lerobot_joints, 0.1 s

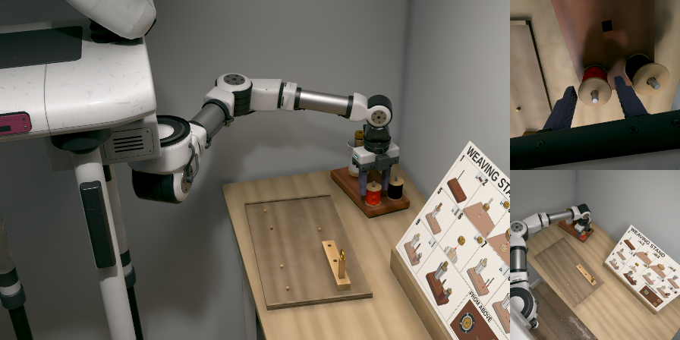R joints -61 95 99 83 84 82 62, 790 207 914, 0 0 -100, 99 13 0, 53. Torso joints 681. Base. Camera 208 -1185 1857, 16 85 -51, 98 -21 -4
{"j1.pos": -61.3, "j2.pos": 94.8, "j3.pos": 99.1, "j4.pos": 82.5, "j5.pos": 84.1, "j6.pos": 81.7, "j7.pos": 61.9, "grip.pos": 48, "t1.pos": 681.5, "forward.pos": 0.0, "left.pos": 0.0, "turn_left.pos": 0.0}

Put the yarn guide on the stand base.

{"j1.pos": -61.7, "j2.pos": 97.4, "j3.pos": 97.0, "j4.pos": 83.0, "j5.pos": 81.9, "j6.pos": 84.1, "j7.pos": 61.9, "grip.pos": 49, "t1.pos": 681.5, "forward.pos": 0.0, "left.pos": 0.0, "turn_left.pos": 0.0}
